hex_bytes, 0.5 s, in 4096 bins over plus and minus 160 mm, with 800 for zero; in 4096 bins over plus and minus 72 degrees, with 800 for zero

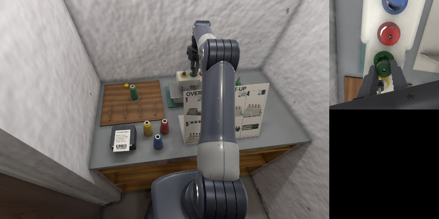R 165 593 707, 1 100 0, 54 0 -84, 25. Base. Head -7 54. Camera 818, 0 81 59, 100 0 0

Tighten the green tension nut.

8057FD7FE7FF7FFE6BE05800800800800800
